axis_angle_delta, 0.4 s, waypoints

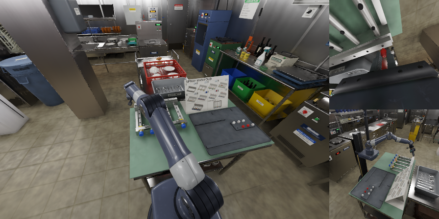R 782 208 130, 46 -5 -88, 10 100 0, 17. Base. Camera 22 136 721, 70 -16 -69, -22 -98 0

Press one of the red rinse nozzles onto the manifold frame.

position: 0.3 -0.2 -0.7; gripper: 0.0
base: 0.0 0.0 0.0
